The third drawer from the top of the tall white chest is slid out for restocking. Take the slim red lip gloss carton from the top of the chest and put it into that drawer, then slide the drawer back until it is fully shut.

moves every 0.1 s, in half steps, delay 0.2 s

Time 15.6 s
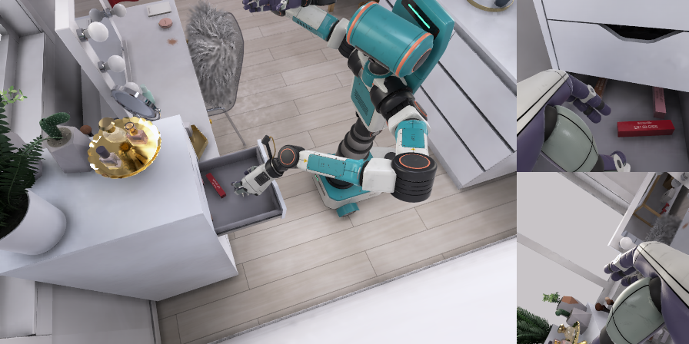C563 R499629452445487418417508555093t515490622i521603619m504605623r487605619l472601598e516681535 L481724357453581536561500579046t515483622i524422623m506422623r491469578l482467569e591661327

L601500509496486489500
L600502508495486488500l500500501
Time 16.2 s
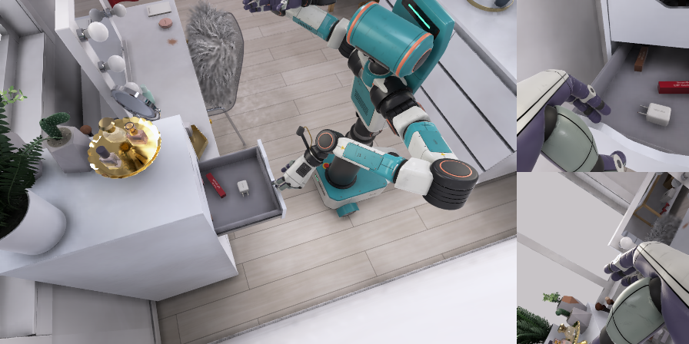C563 R499629452445487418417508555093t515490622i521603619m504605623r487605619l472601598e516680535 L514725359457587524548500588046t515483622i524422623m506422623r491469578l482467570e610661322

L518562497
L504564498
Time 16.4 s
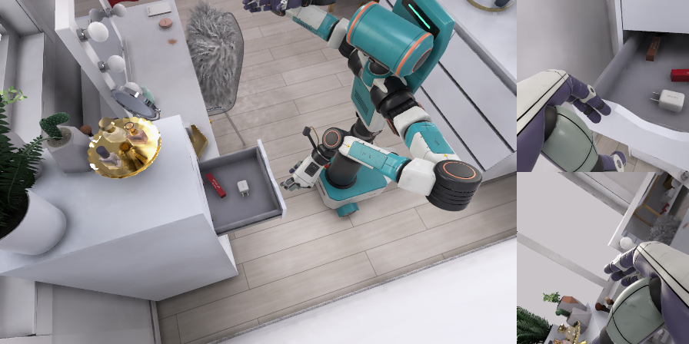C563 R499629452445487418417508555093t515490622i521603619m504605623r487605619l472601598e516680535 L521729359459589521544500590046t515483622i524422623m506422623r491469578l481467570e612663321

L497554500
L496542499
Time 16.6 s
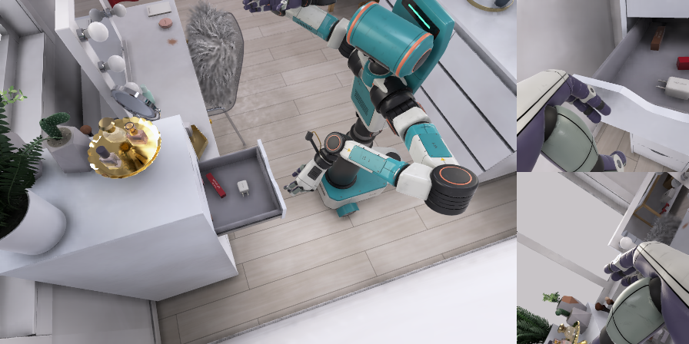C563 R499629452445487418417508555093t515490622i521603619m504605623r487605619l472601598e516680535 L523738358459589520544499590046t515483622i524422623m506422623r491469578l481468570e609667320

L499522499
L500506500
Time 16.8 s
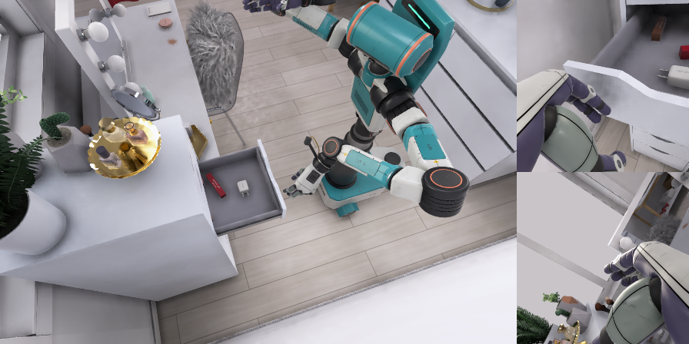C563 R499630452444487418417508555093t515490622i521603619m504605623r487605619l472601598e516680535 L523744359460589520544499590046t515483622i524422623m506422623r491469578l481468570e607668319

hold
hold
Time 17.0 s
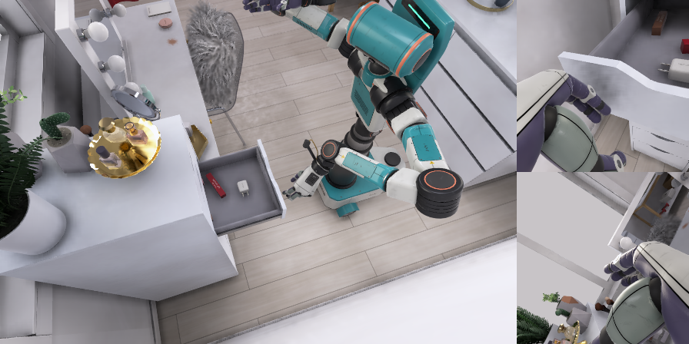C563 R499630452444487418417508555093t515490622i521603619m504605623r487605619l472601598e516680535 L523745358460589521544499590046t515483622i524422623m506422623r491469578l481468570e606669319

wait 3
L500498503
hold
hold
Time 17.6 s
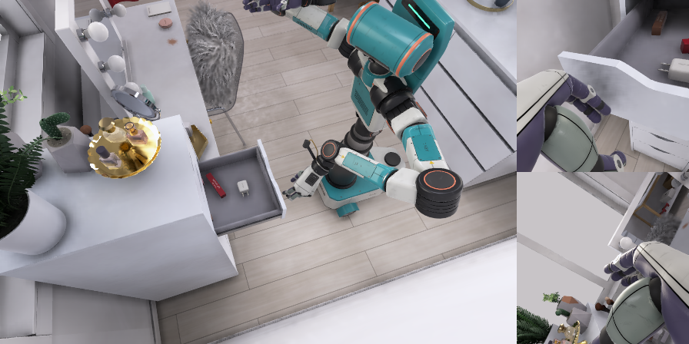C563 R499629452445487418417508555093t515490622i521603619m504605623r487605619l472601598e516680535 L522745358460589520544499590046t515483622i524422623m506422623r491469578l481468570e606669319

hold
L484498494500500503500
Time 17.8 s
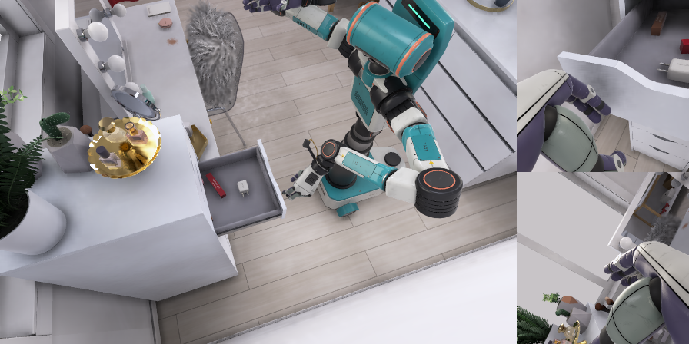C563 R499630452444487418417508555093t515490622i521603619m504605623r487605619l472601598e516680535 L522745359460589520544499590046t515483622i524422623m506422623r491469578l481468570e606669319

L464498487502500504500
L445500481502500507500
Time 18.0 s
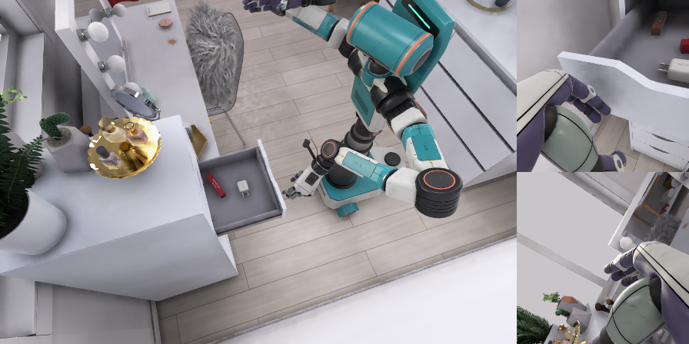C563 R499629452444487418417508555093t515490622i521603619m504605623r487605619l472601598e516680535 L522745359459589521544499590046t515483622i524422623m506422623r491469578l481468570e606669319

L433500479504500511500
L419498474505500512500
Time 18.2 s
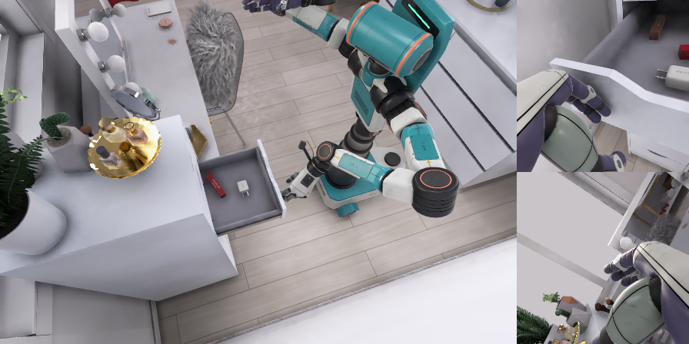C563 R499630452444487418417508555093t515490622i521603619m504605623r487605619l472601598e516680535 L517745357458588521544499590044t515483622i523426623m506422623r491469578l481468570e604668320

L416500468506500511500i502495501
L416498468505500512500
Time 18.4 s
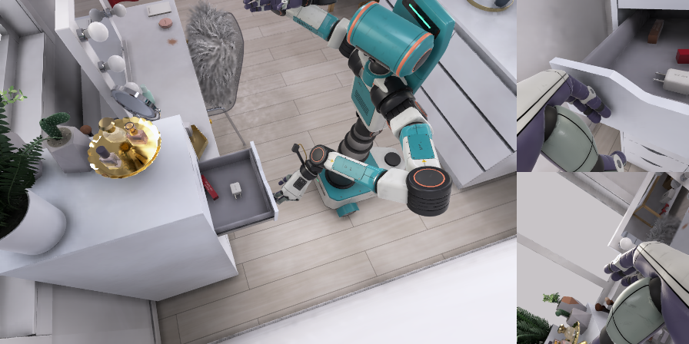C563 R499629452444487418417508555093t515490622i521603619m504605623r487605619l472601598e517680536 L506745354453585523544500590044t515483622i523426623m506422623r491469578l481468570e598669321

L417498470504498514500i502494500
L415498470505498512500i501493500
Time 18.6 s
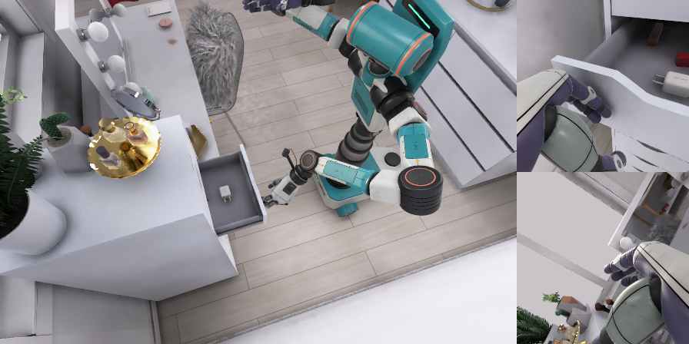C563 R499629452444487418417508555093t515490622i521603619m504605623r487605619l472601598e517680535 L497745351450583525544499590044t515483622i523426623m506422623r491469578l481468570e594670322

L416500471505500512500i501492500
L422500474504500511500
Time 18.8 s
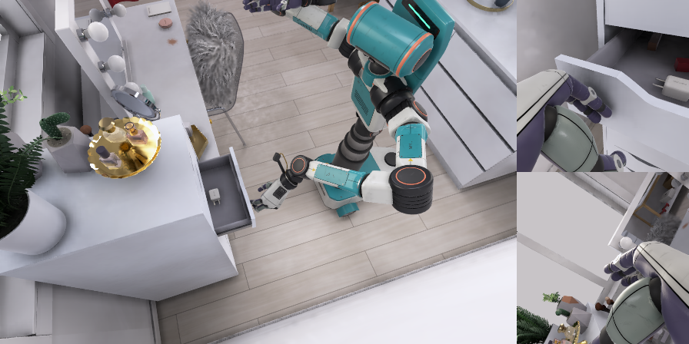C563 R499629452445487418417508555093t515490622i521603619m504605623r487605619l472601598e516680535 L489745348447581526543500590044t515483622i524426623m506422623r491469578l481468570e591670323

L429500475504500511500i501492500
L438498477504500511500
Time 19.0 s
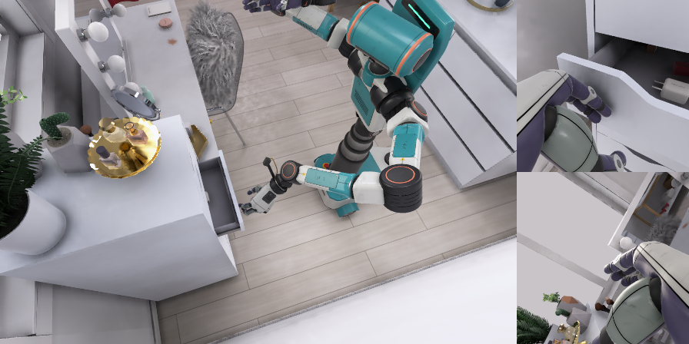C563 R499629452444487418417508555093t515490622i521603619m504605623r487605619l472601598e516680535 L480745345444578528544499590045t515483622i524424623m506422623r491469578l481468570e586672324

L445498481503500508500
L455500484502498507500
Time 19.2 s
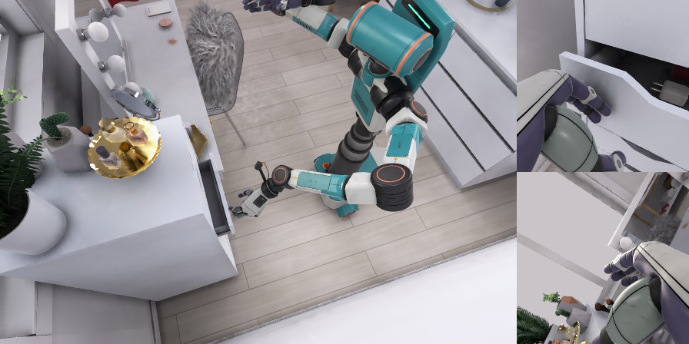C563 R499629452444487418417508555093t515490622i521603619m504605623r487605619l472601598e516680535 L472746343441575529544500590045t515483622i524423623m506422623r491469578l481468570e581673326

L465500488502498507500
L474500490
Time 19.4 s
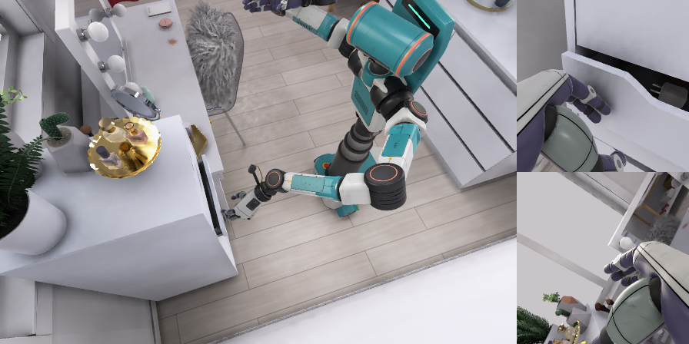C563 R499629452444487418417508555093t515490622i521603619m504605623r487605619l472601598e516680535 L465745341438573530543500590046t515483622i524421623m506422623r491469578l481468570e576676328

L481498494500500503500
L488498495i501497499
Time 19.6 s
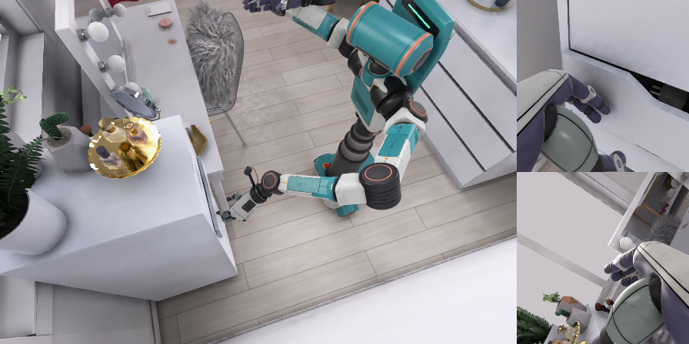C563 R499630452444487418417508555093t515490622i521603619m504605623r487605619l472601598e516680535 L463745340437572530543500590046t515483622i524421623m506422623r491469578l481468570e575677328

L493498496
L494498498
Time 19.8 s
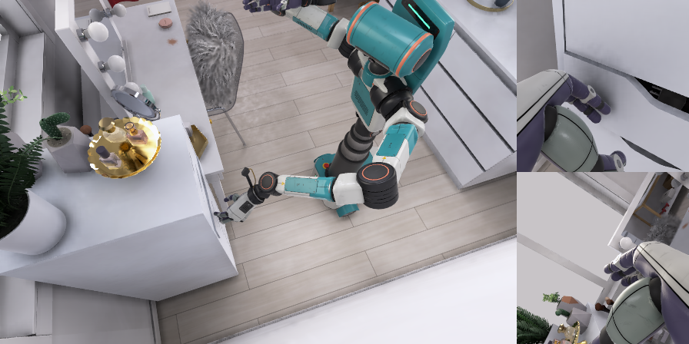C563 R499629452444487418417508555093t515490622i521603619m504605623r487605619l472601598e516680535 L461745339437571530543500590046t515483622i524421623m506422623r491469578l481468570e573677329

L493498499
L493498499i501497501
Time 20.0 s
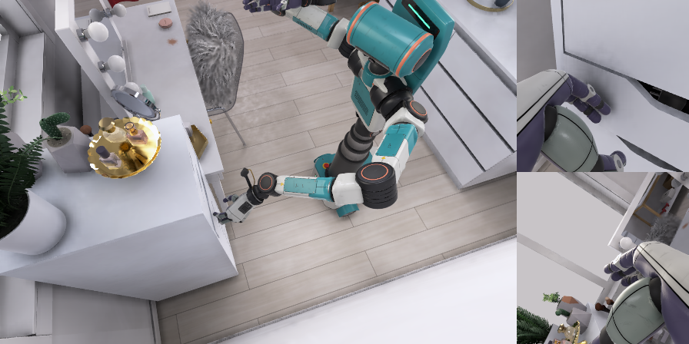C563 R499629452444487418417508555093t515490622i521603619m504605623r487605619l472601598e516680535 L460745339437571530543500590046t515483622i524422622m506422623r491469578l481468570e573677329

L493498499i501497501
L493498499
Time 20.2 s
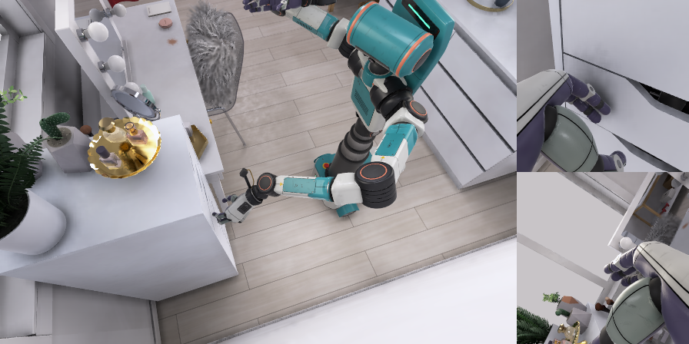C563 R499629452444487418417508555093t515490622i521603619m504605623r487605619l472601598e516680535 L459745338436571530543500590046t515483622i523422622m506422623r491469578l481468570e572677329

L492500501
Li502493500
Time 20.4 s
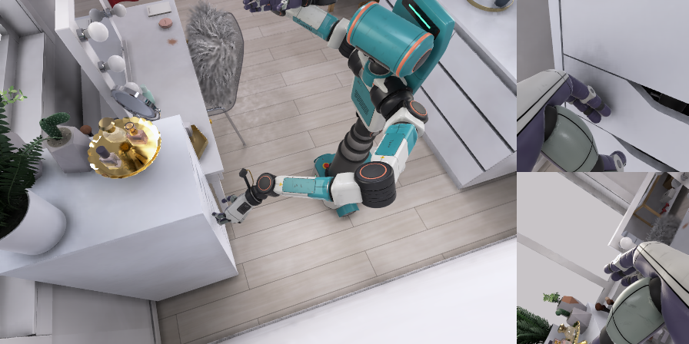C563 R499629452445487418417508555093t515490622i521603619m504605623r487605619l472601598e516680535 L459745338436571530543500590045t515483622i523424623m506422623r491469578l481468570e572677330

Li503492500
Li503491500
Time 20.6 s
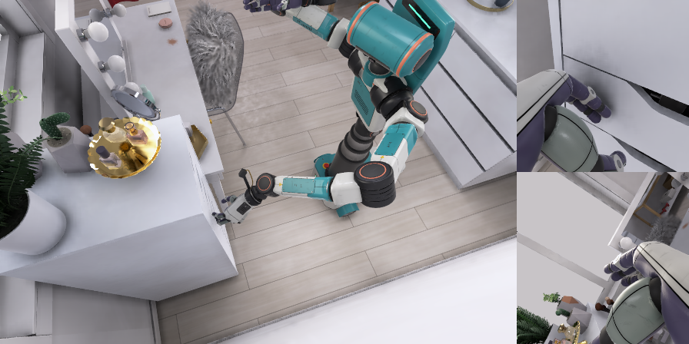C563 R499629452445487418417508555093t515490622i521603619m504605623r487605619l472601598e516680535 L459745338436571530542500591044t515483622i523426623m506422623r491469578l481468570e572677330

Li503490500
L497500503
L509496508i504489500
L526490513t500501500i504488500m500498500
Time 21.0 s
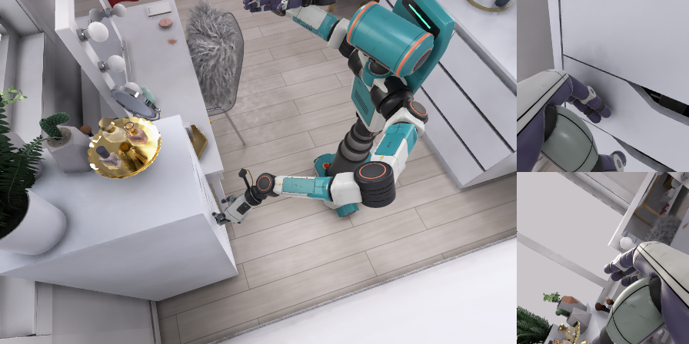C563 R499629452445487418417508555093t515490622i521603619m504605623r487605619l472601598e516680535 L459745338436571530543500591044t515483622i523425623m506422623r491469578l481468570e572678330

L548484515t500505500i503487499m500495500e537486482
L561482519t500508500i499494500m500492500e547480480
